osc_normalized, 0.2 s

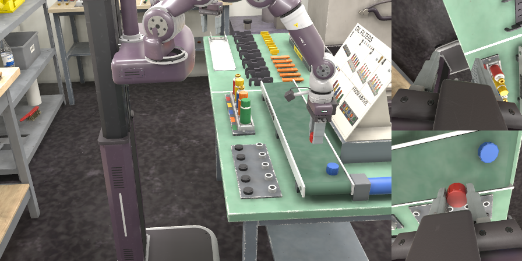R 499 -336 1003, -1 0 -100, -1 -100 0, 33. L 244 476 1111, 0 0 -100, 84 -55 0, 57. Base. Camera 112 -1519 1683, 2 88 -47, 100 -4 -4

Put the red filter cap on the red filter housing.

[-0.053, 0.195, 0.018, 0.000, 0.002, 0.305, 1.00, 0.001, -0.004, 0.001, 0.000, 0.000, 0.000, -0.21, 0.000, 0.000, 0.000]
